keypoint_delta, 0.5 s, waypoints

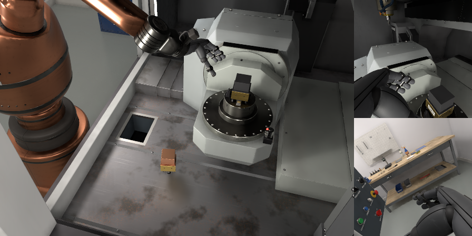R -791 436 609, 69 29 -66, -72 18 -67, 81, tips 13 -10 103, 18 89 104, 3 90 105, -11 90 102. L 113 512 741, 69 68 -27, -36 -1 -93, 75, tips 13 5 104, 18 -83 106, 3 -83 105, -10 -84 102. Camera 917, 0 70 71, 100 0 0

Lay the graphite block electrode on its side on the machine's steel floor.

R500500500 L545544485523492515505489521i500499500r500500500
